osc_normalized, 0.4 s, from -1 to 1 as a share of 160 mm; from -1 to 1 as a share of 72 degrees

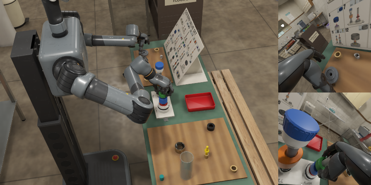R 480 -9 134, 0 0 -100, 94 -35 0, 38, tips 17 18 124, 26 73 124, 6 72 125, -14 43 56. L 448 500 57, 0 0 -100, -52 -86 0, 96, tips 17 13 122, 29 -106 123, 6 -107 124, -13 -41 67. Base. Camera 283 -1166 1310, 4 71 -70, 99 -14 -8

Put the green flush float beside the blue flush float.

[-0.002, -0.003, -0.071, 0.000, 0.000, 0.000, 0.51, 0.000, 0.000, 0.000, 0.000, 0.000, 0.000, 0.000, 0.000, 0.000, 0.000, 0.000, 0.000, 0.000, 0.000, 0.000, 0.000, 0.000, 0.000, -1.00, 0.000, 0.000, 0.000, 0.000, 0.000, 0.000, 0.000, 0.000, 0.000, 0.000, 0.000, 0.000, 0.000, 0.000, 0.000]
